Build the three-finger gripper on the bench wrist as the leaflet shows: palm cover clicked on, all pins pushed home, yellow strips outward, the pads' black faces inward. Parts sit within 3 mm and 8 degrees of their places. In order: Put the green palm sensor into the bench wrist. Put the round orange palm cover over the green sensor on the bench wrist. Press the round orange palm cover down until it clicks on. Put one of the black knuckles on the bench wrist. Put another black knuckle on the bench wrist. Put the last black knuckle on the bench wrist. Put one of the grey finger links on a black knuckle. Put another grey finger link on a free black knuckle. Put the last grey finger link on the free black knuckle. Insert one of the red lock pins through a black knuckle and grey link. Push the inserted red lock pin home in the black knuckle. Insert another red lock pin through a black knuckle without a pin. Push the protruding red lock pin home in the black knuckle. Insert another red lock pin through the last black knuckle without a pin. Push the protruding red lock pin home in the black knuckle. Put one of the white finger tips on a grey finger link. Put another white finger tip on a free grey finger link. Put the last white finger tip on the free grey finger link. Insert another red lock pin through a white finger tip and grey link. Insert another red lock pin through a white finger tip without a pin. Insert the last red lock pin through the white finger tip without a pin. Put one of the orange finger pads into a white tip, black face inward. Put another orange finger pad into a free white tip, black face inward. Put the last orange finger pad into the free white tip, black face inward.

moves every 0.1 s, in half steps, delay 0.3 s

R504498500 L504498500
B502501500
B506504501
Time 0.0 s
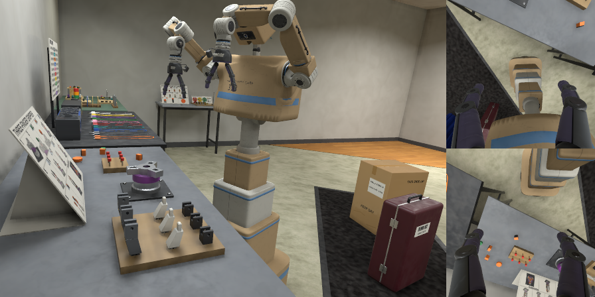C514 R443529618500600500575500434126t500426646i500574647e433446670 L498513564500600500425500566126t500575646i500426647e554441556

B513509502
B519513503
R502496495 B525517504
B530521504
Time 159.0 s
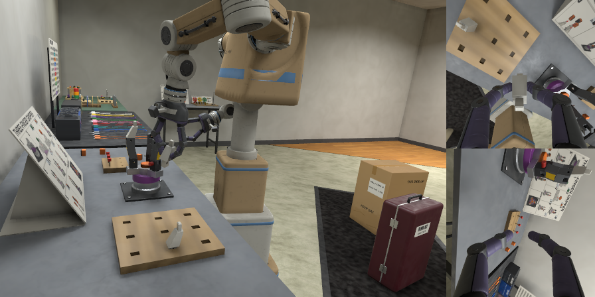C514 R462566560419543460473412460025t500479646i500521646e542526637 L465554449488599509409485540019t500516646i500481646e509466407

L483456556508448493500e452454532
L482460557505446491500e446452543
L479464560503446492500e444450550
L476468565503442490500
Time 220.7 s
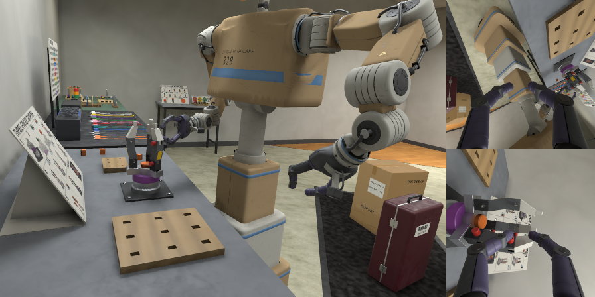C514 R452555508446508416500400490026t500479646i500521647e501528619 L550559406472572563406466497025t500521646i500480647e589472403

R512498502
R519496499
R522498500
R517498500
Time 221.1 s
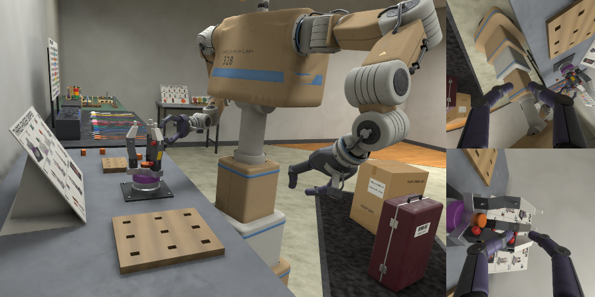C514 R451555509446508416500400490026t500479646i500521647e500528619 L550559406472572563406466497025t500521646i500480647e589472403

hold
hold
R500498504
hold
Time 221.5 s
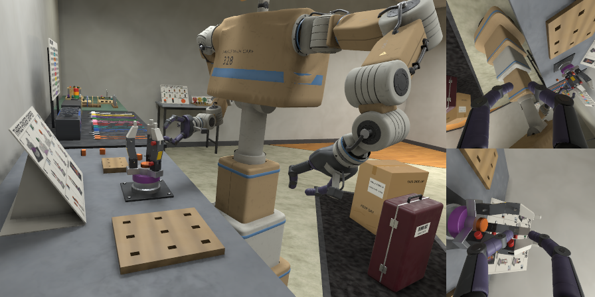C514 R455555508446508416500400490026t500479646i500521647e503528619 L550559406472572563406466497025t500521646i500480647e589472403

R503500512501498497500t500491500i500508500
R507502528507496495500
R501514551515494490500
R485534577525490482500
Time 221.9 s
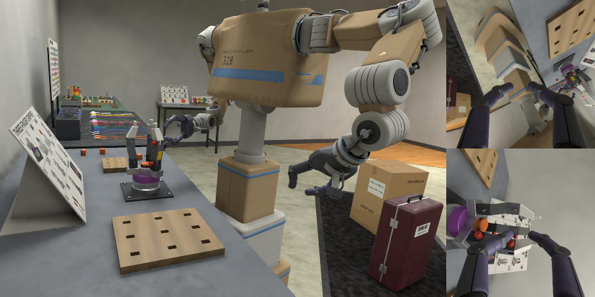C514 R455555508446508416500400490026t500479646i500521647e503528619 L550559406472572563406466497025t500521646i500480647e589472403

R463550592533486474500
R444558593539486469500e386442571
R434556584546486469500
R433550574546488469500
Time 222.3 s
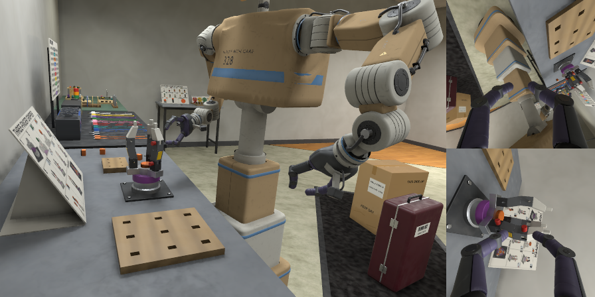C514 R454561521454526415490404476042t500470646i500529647e498521629 L550559407472572564406466497025t500521646i500480647e589472403

R435544569547490471500
R438540566545492472500
R437538570545496473500
R439534574546498475500
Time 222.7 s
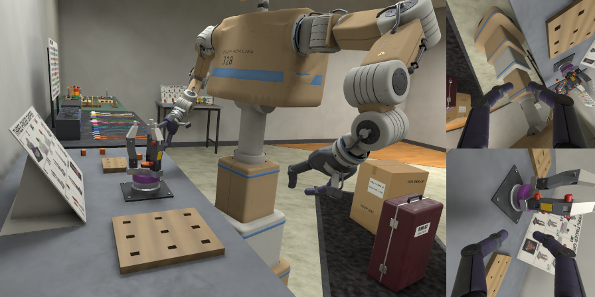C514 R441574539472561426473421445043t500470646i500529647e471508641 L549559407472572564406466497025t500521646i500480647e589472402

R441530579547500477500
R440526586547504477500
R442522592546508480500
R442522598549510483500
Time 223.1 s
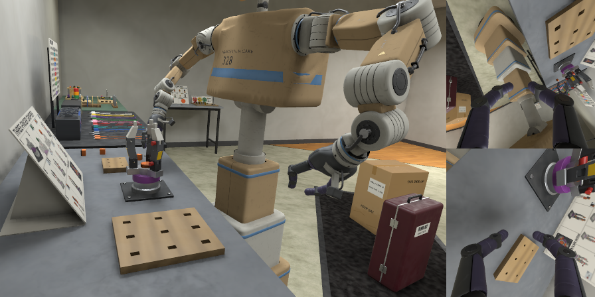C514 R427583555488586450462450422043t500470646i500529647e448495638 L549559407472572563406466497025t500521646i500480647e589472403

R448522592544510487500
R463522575536510492500
R477524556528508495500
R492522529518506497500
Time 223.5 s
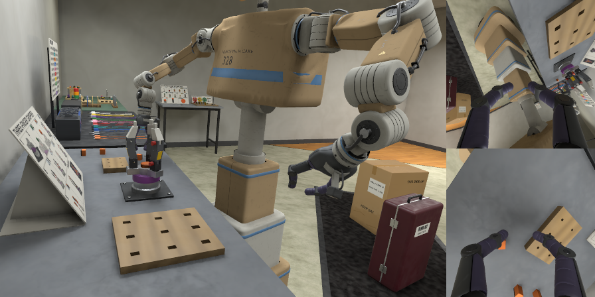C514 R413588576498598482452484414043t500470646i500529647e438494632 L549559407472572563406466497025t500521646i500480647e589472403

R503518512
hold
hold
hold
